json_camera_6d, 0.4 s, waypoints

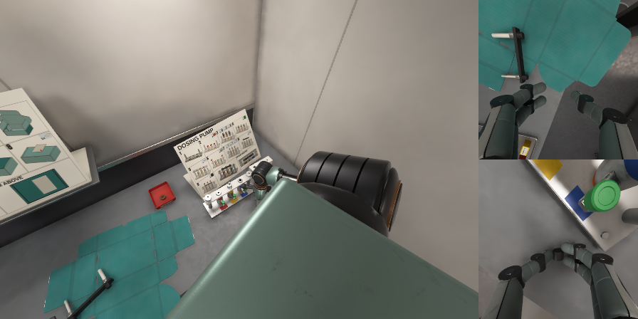R 92 202 871, 0 64 76, 9 -76 64, 13, tips 0 -17 146, 12 13 147, -12 14 147. L -461 485 449, 0 64 77, 77 49 -41, 37, tips 0 28 146, 12 -26 147, -12 -26 146. Base. Head -50 50. Camera 816, 0 -64 -77
{"right": {"position": [0.092, 0.202, 0.871], "rotation": [-0.996, -0.071, 0.060, 0.093, -0.761, 0.642], "gripper": 0.013, "thumb": [0.000, -0.017, 0.146], "index": [0.012, 0.013, 0.147], "middle": [-0.012, 0.014, 0.147]}, "left": {"position": [-0.461, 0.485, 0.449], "rotation": [0.641, -0.587, 0.493, 0.767, 0.494, -0.409], "gripper": 0.037, "thumb": [0.000, 0.028, 0.146], "index": [0.012, -0.026, 0.147], "middle": [-0.012, -0.026, 0.146]}, "base": [0.000, 0.000, 0.000], "head": [-0.874, 0.872]}

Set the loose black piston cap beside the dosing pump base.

{"right": {"position": [0.093, 0.198, 0.867], "rotation": [-0.996, -0.082, 0.040, 0.088, -0.751, 0.655], "gripper": 0.000, "thumb": [0.000, -0.009, 0.143], "index": [0.012, 0.011, 0.145], "middle": [-0.012, 0.010, 0.145]}, "left": {"position": [-0.462, 0.485, 0.450], "rotation": [0.641, -0.588, 0.492, 0.767, 0.494, -0.409], "gripper": 0.037, "thumb": [0.000, 0.028, 0.146], "index": [0.012, -0.026, 0.147], "middle": [-0.012, -0.026, 0.146]}, "base": [0.000, 0.000, 0.000], "head": [-0.873, 0.872]}
